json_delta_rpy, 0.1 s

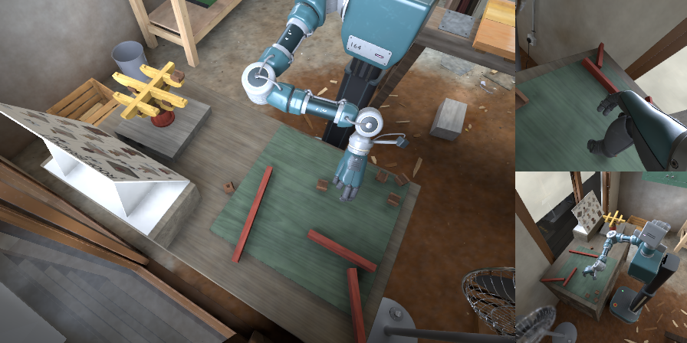R 414 180 918, 0 0 -100, 95 31 0, 56, tips 15 11 125, 24 82 125, 7 82 126, -10 41 66, -22 39 59. Base. Camera 870 167 1707, -38 -28 -88, -59 81 0

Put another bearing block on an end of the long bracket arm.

{"arm": {"position": {"x": -0.3, "y": 1.8, "z": -0.2}}, "base": {"forward": 1.0, "left": -4.0, "turn_left": 0.0}}
